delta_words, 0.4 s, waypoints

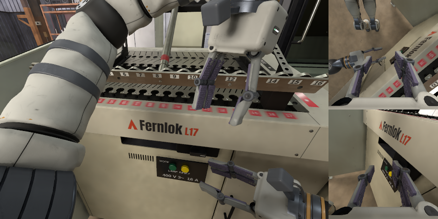R 115 296 213, -70 32 64, 60 -24 77, 46. L 97 112 220, -15 98 -11, -58 0 82, 59. Camera 1062, 0 47 88, 100 0 0

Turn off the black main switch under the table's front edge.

R left 32 up 5 away 26 tipnear 2 cw 11 tipleft 20 close 8 L right 0
